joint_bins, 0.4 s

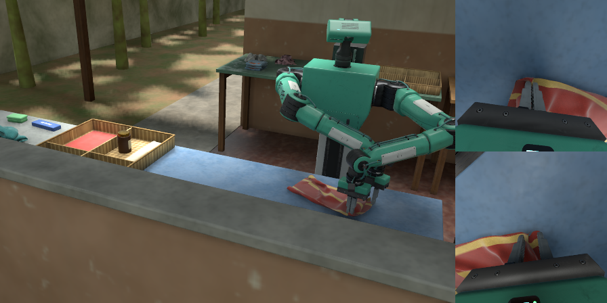R joints 91 -18 -110 71 98 -72 108, 479 240 14, -1 -2 -100, 34 94 -2, 25. L joints 87 37 -102 94 87 -77 -134, 613 185 24, 0 0 -100, -20 -98 0, 2. Torso joints 558. Base. Camera 2111 305 903, -84 -35 -41, -40 92 2

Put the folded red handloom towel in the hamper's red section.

128 130 128 132 127 128 129 40 128 128 128 128 128 128 128 7 128 128 128 128
